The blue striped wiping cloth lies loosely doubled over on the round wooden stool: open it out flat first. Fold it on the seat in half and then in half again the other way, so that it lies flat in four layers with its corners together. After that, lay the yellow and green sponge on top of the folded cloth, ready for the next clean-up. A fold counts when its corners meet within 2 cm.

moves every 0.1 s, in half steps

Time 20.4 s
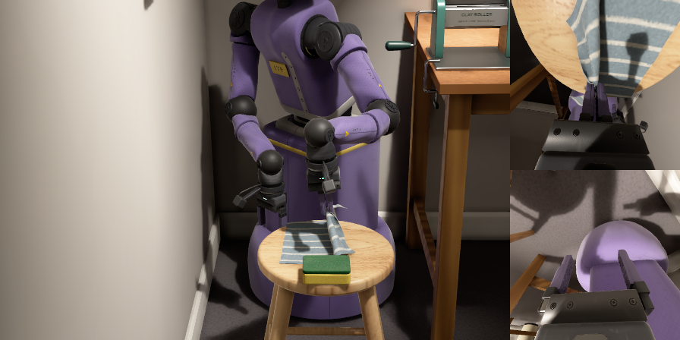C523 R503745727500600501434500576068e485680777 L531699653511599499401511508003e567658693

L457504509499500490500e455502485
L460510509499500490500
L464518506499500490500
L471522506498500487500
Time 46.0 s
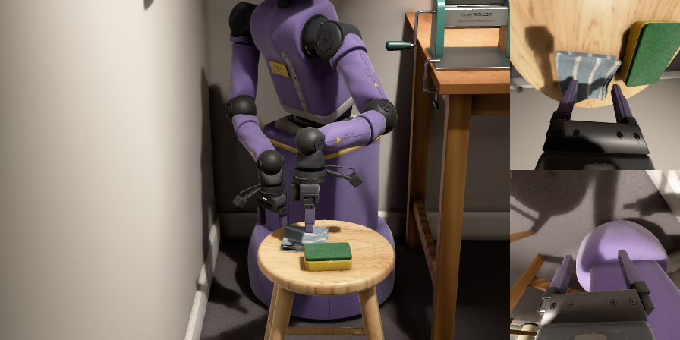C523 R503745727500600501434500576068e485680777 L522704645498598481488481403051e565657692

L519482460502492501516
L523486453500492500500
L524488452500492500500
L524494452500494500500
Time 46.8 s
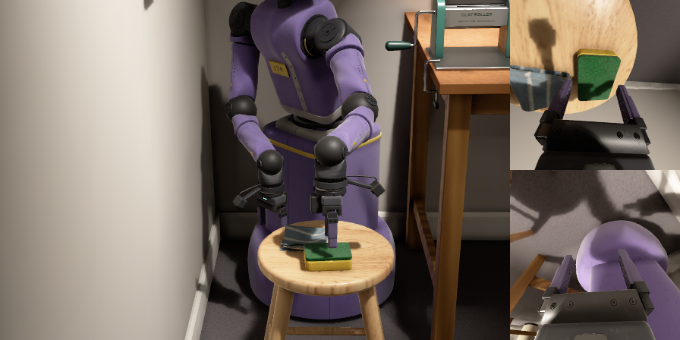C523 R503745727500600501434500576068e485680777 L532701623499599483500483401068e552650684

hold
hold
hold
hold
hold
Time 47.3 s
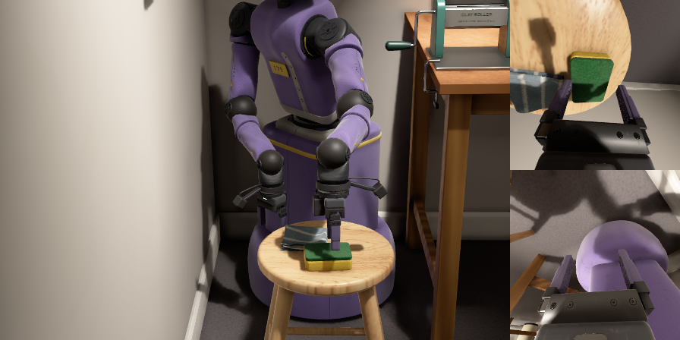C523 R503745727500600501434500576068e485680777 L532701622500598482500482402068e550649684

L500496507
hold
L500496507
hold
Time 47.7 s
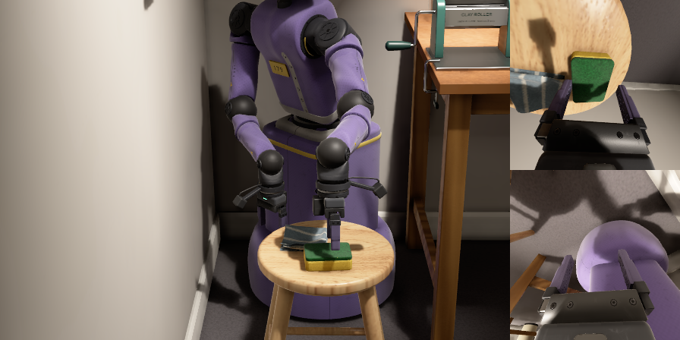C523 R503745727500600501434500576068e485680777 L532701622500598482500482402068e551649684

hold
L503510507501500498500
L502522508503502499500
L501522505
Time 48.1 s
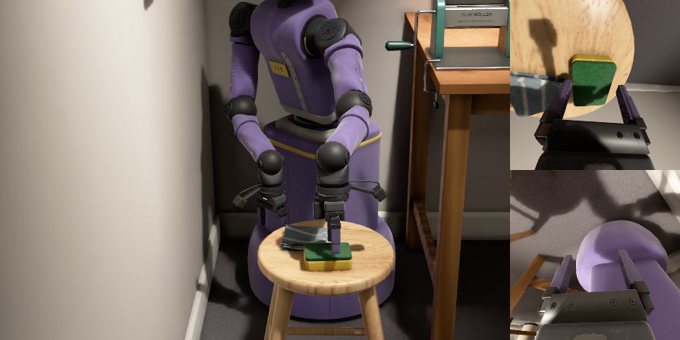C523 R503745727500600501434500576068e485680777 L533704622500599484500484401068e549649684

L501520503500500500500
L501518503
L500516504
L500508507
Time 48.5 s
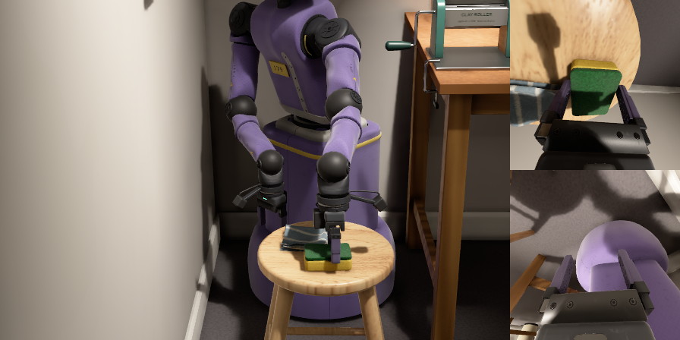C523 R503745727500600501434500576068e485680777 L533709622500599484500484401068e543647683

hold
hold
L500494507500500500491
hold
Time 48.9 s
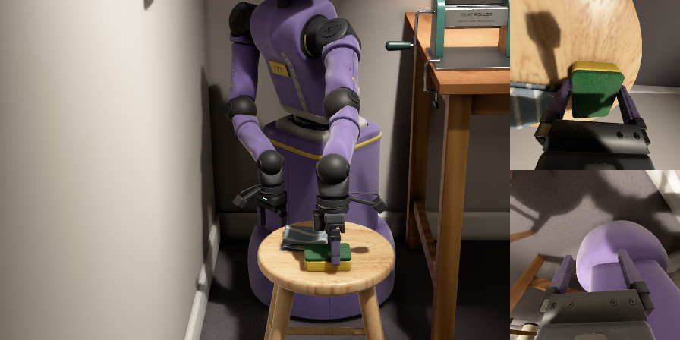C523 R503745727500600501434500576068e485680777 L533709622500599484500484401068e542646683

hold
hold
L501496510500500500497
hold
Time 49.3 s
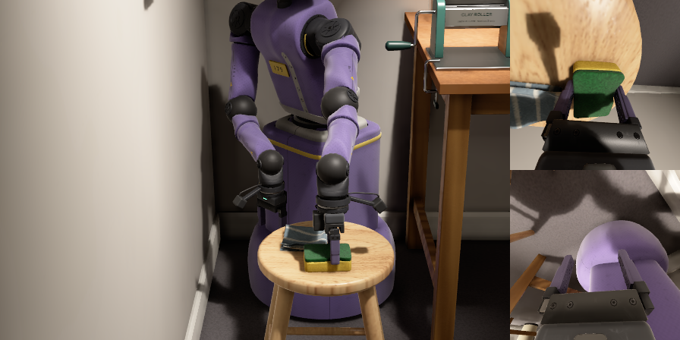C523 R503745727500600501434500576068e485680777 L532709622500599484500484401058e542646683

hold
L502494508500500500490
L502494508500500500490
hold
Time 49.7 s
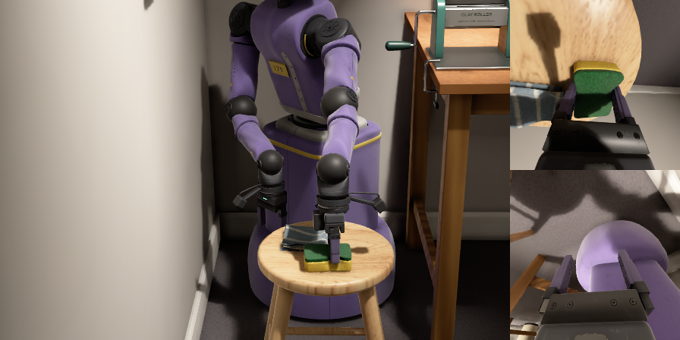C523 R503745727500600501434500576068e485680777 L533709622500599484500484401049e542646683

hold
L500490507
L500476507
L501460510
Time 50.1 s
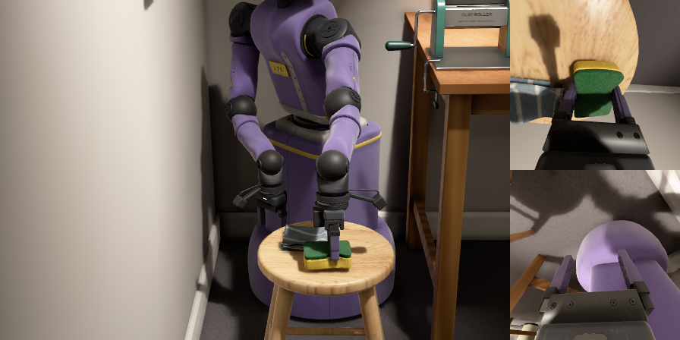C523 R503745727500600501434500576068e485680777 L532707622500599484500484401049e543647683

L500454516
L495456520
L497472517
hold
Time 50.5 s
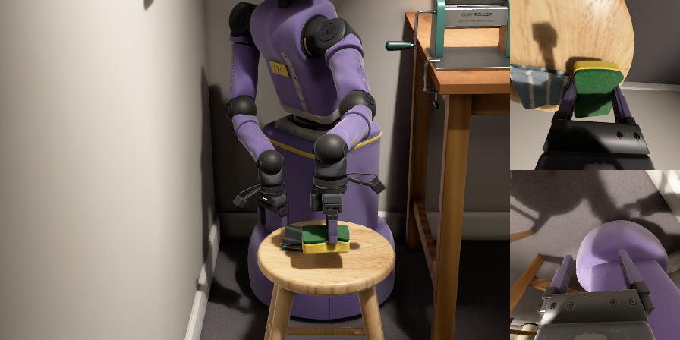C523 R503745727500600501434500576068e485680777 L532699624500599484500484401049e552649684

hold
hold
L485492537500506500500
L468490574500512500500e555526521
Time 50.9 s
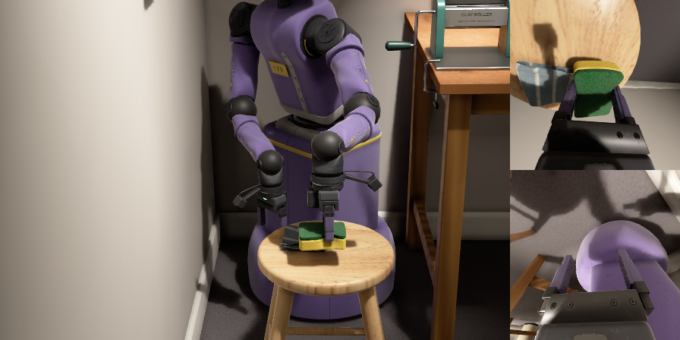C523 R503745727500600501434500576068e485680777 L529698629500599484497484401049e554651686

L464496588500514500500
L463508585500514500500
L473520565502512501500
L483528541502508501500
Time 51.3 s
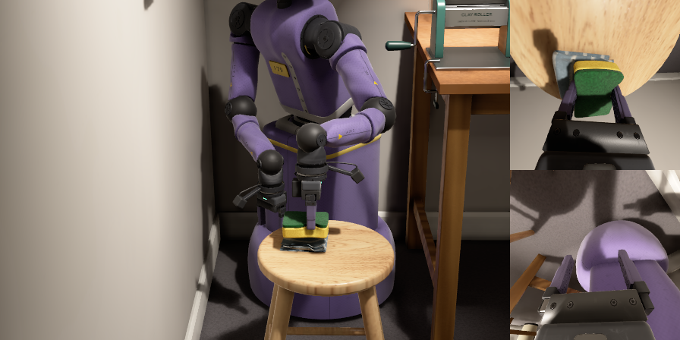C523 R503745727500600501434500576068e485680777 L522701644498599484487484402049e564656690

L492532521
L499530509
L500518504
L501504503
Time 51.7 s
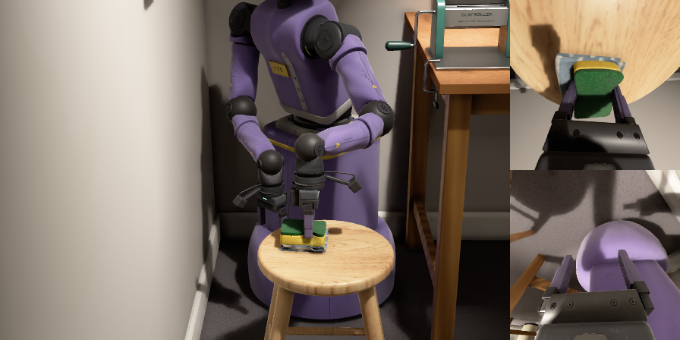C523 R503745727500600501434500576068e485680777 L522707646498599484486484402049e564658692

hold
hold
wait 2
L500498500
hold
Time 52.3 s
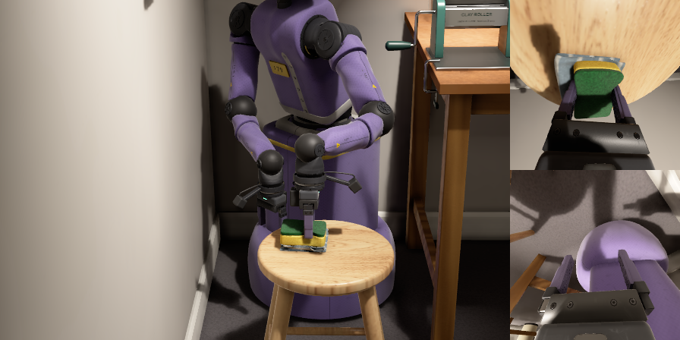C523 R503745727500600501434500576068e485680777 L522707645498599484486484402049e563658692

hold
L502496501
hold
hold
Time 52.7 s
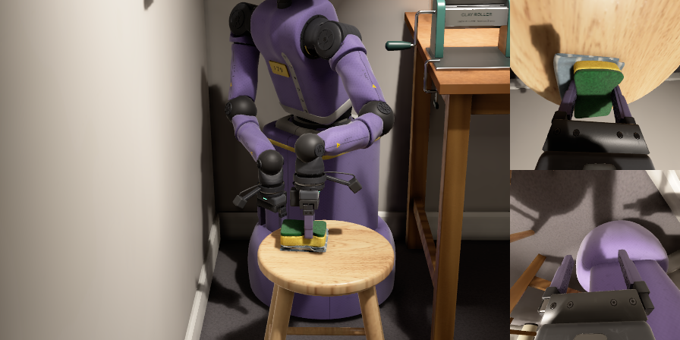C523 R503745727500600501434500576068e485680777 L522707645498599484486484402049e563658692

L501498503
L501498503504500500519
L501498503513500498500
L501496503515500498500
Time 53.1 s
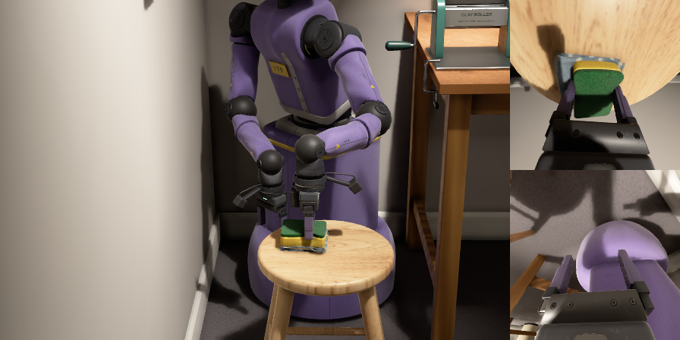C523 R503745727500600501434500576068e485680777 L522707645499600490486490401060e562658691

L500496504513500498500
L500496504510500499500
L501496503510500499500
L508496502508500498500
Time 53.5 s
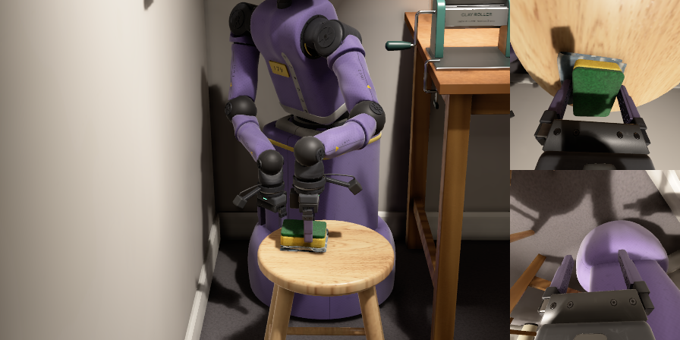C523 R503745727500600501434500576068e485680777 L522707645500600499486499401068e558657690

L516494500
L529494499
L539496497
L544496496
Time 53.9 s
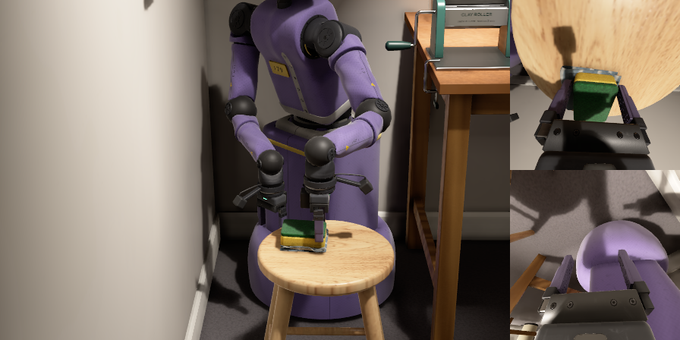C523 R503745727500600501434500576068e485680777 L529706644500600499486499401068e561656690

L544496496
L539484500
L535462504
L533442511
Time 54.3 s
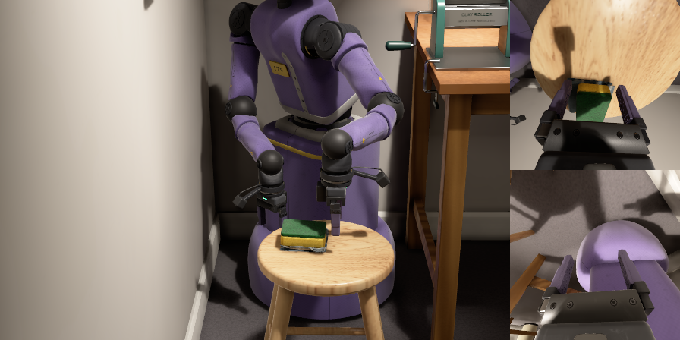C523 R503745727500600501434500576068e485680777 L537701644500600499486499401068e568653690

L528432519
L523434523
L520444521e528466503
L514462515e516474500
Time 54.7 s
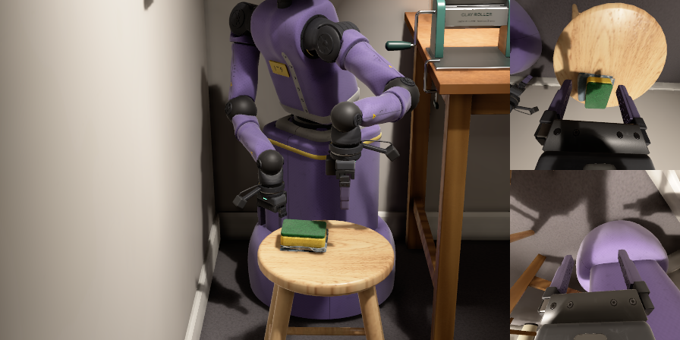C523 R503745727500600501434500576068e485680777 L541688647500600499486499401068e577645691

L507482509
L501494505
hold
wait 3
L503498507
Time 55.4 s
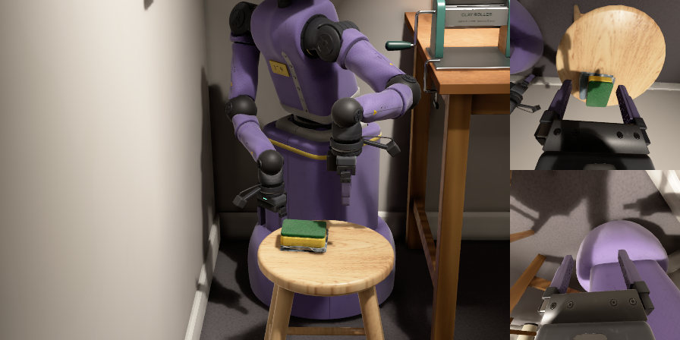C523 R503745727500600501434500576068e485679777 L542687648500600499486500401068e578643691

hold
hold
L502498504
hold
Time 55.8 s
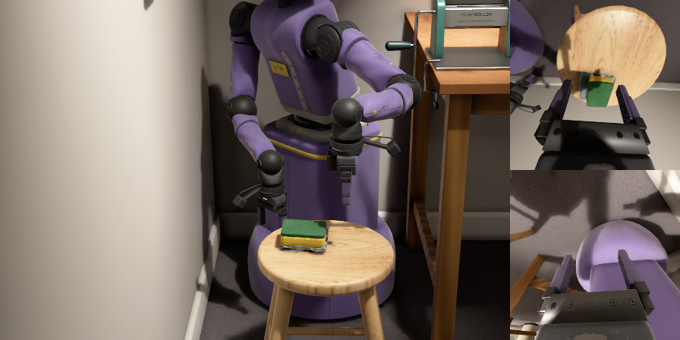C523 R503745727500600501434500576068e485679777 L542687648500600499486500401068e578643691

hold
hold
hold
hold
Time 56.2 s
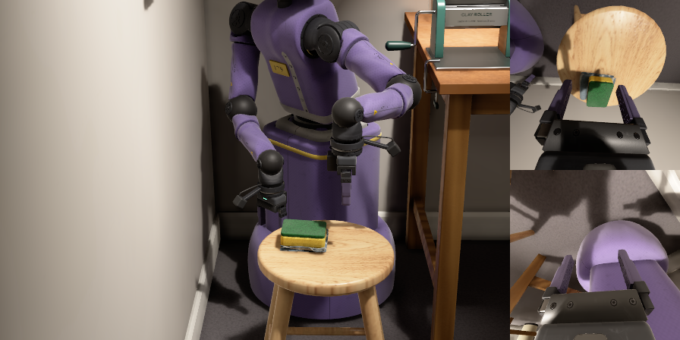C523 R503745727500600501434500576068e485679777 L542687648500600499486500401068e578643691

hold
hold
hold
hold
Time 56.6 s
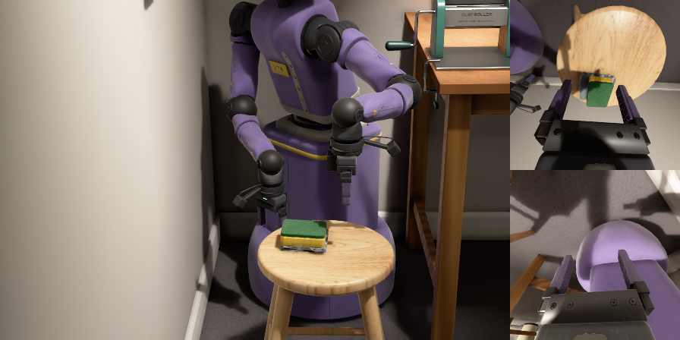C523 R503745727500600501434500576068e485679777 L542687648500600499486500401068e578643691

done
